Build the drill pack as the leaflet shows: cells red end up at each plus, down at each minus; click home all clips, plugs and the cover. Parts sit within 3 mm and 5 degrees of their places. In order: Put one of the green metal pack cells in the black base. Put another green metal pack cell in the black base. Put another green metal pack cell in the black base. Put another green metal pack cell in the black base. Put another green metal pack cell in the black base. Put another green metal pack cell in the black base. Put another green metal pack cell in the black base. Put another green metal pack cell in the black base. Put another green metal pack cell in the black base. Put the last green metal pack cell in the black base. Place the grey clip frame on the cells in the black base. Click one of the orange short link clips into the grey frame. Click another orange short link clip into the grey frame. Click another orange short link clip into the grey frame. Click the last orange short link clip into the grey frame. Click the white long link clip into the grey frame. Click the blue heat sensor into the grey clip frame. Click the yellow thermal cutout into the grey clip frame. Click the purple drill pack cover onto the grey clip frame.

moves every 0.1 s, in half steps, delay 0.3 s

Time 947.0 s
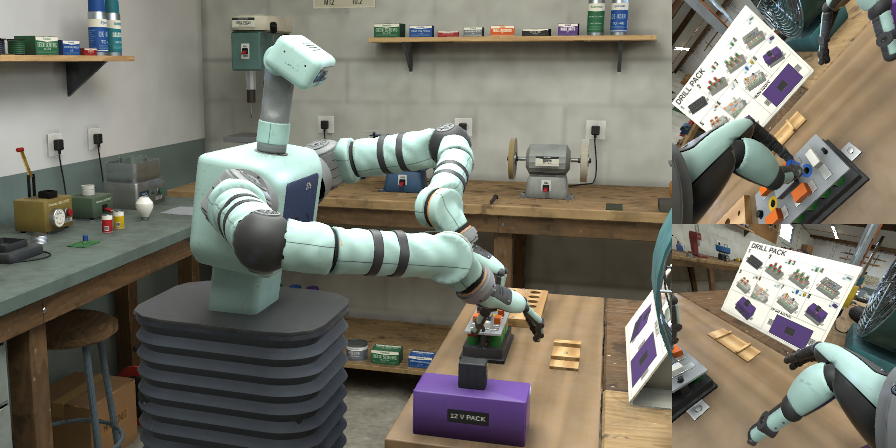C510 R572611604507586550599500485081t513490603i518589604m503590605e474565568 L571613646500600500405500530002t515472604i513452606m505462553e562545724

hold
L499500504499500496500
L499504504501500490500
L497504501504500489500
L497504501503500490500t500484495i503515494
L499502502500500494500
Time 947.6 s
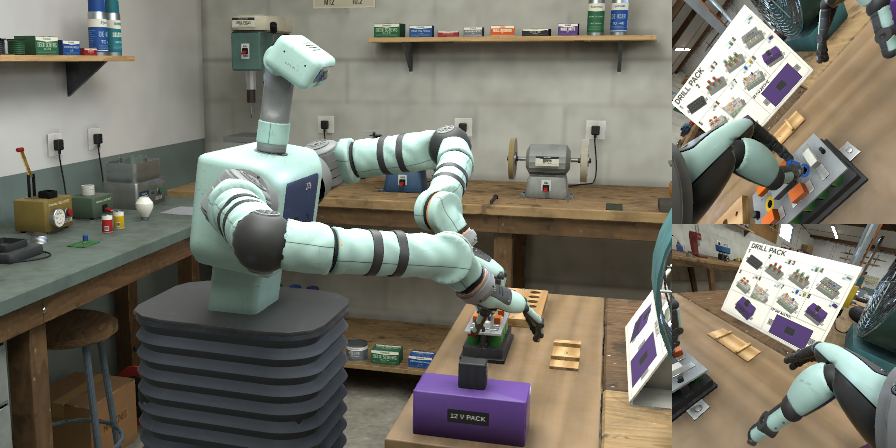C510 R572611604507586550599500485081t513490603i518589604m503590605e474565568 L571614646501600500405501530002t516472604i513452606m505462553e562546724

hold
hold
L497496503t501492497i499510496
L496498505t501495498i498507497
L497500503i498506498m500500501
